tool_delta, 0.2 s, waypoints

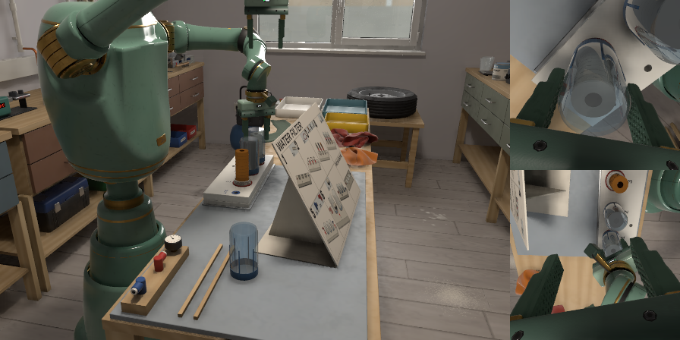R 28 96 1181, 0 100 0, -100 0 -3, 67. L 4 396 1328, 0 100 1, -95 0 -33, 58. Base. Camera 539, 0 36 93, 100 0 0

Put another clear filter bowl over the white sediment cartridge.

R500500500 L501501498500500556494 B500500500
